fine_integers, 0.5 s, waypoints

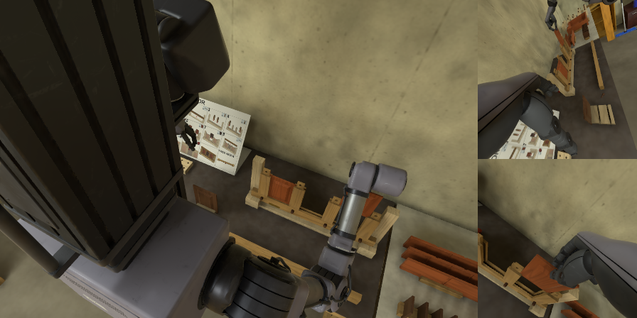R 590 -371 339, 3 1 -100, 100 6 3, 0, tips 15 39 124, 21 54 125, 5 54 125, -12 43 56, -28 40 51. L 440 260 373, 0 1 -100, -50 87 1, 96, tips 15 12 123, 26 -105 124, 5 -106 125, -16 -106 122, -40 -102 103. Base. Camera -131 -256 1141, 60 29 -74, 46 -89 2
59027,-37078,33868,21397,22758,391,0,1480,3921,12413,2105,5405,12479,500,5355,12461,-1180,4324,5593,-2781,4048,5092,43982,25980,37342,8125,-30336,-123,9600,1504,1200,12308,2592,-10544,12443,500,-10620,12530,-1612,-10634,12168,-3973,-10203,10318,0,0,0

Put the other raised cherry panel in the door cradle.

60050,-37127,26297,21640,23007,-146,0,2042,7373,10599,1905,3505,11579,500,3870,11624,-1172,4332,5595,-2762,4058,5093,43994,26000,37355,8126,-30335,-119,9600,1500,1195,12310,2592,-10540,12445,500,-10616,12531,-1612,-10634,12168,-3972,-10201,10319,-1,13,0
